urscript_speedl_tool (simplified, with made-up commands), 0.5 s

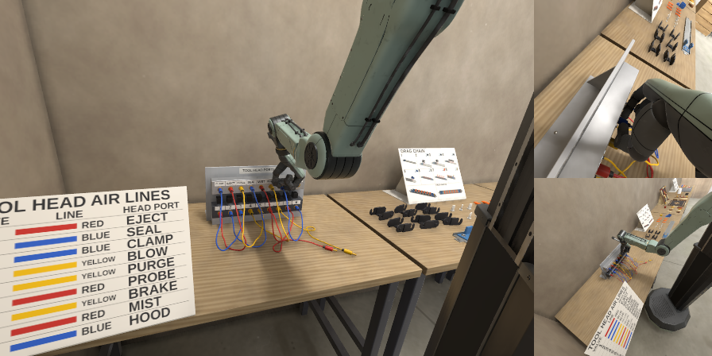R 77 348 884, -36 93 3, 91 34 23, 1, tips 21 41 128, 25 69 131, 8 54 76, -13 51 68. Base. Camera 491, 2 32 95, 100 -6 0

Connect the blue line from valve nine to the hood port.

speedl(in_tool([-0.005, 0.000, -0.018, 0.00, 0.00, 0.00]), a=5)
rq_move(231)
set_thumb([0.002, -0.015, 0.002])
set_index([-0.005, 0.017, -0.001])
set_middle([0.000, -0.004, 0.018])
set_ring([0.000, -0.006, 0.016])
set_base([0.000, 0.000, 0.000])
